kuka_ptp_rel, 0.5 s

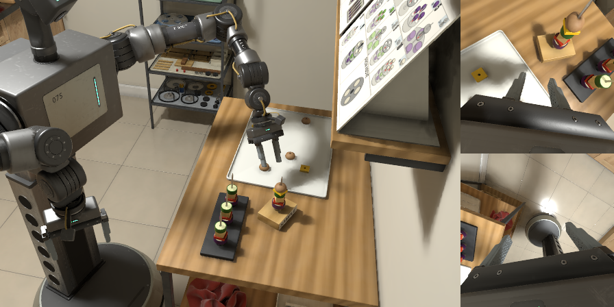R joints 131 47 -119 133 -74 21 -153, 402 -310 224, 0 0 -100, -57 -82 0, 110. L joints 105 53 -123 103 -36 -4 -75, 612 319 109, 45 -30 -84, -55 -84 1, 46. Torso joints 779. Base. Camera 1005 -741 1053, -35 69 -63, 88 48 3

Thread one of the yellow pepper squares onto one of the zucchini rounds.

R: PTP_REL {A1 -0.03, A2 0.06, A3 -0.02, A4 0.08, A5 0.02, A6 -0.08, A7 0.02}
L: PTP_REL {A1 -4.61, A2 -2.73, A3 1.69, A4 -12.83, A5 -4.70, A6 -8.39, A7 20.14}
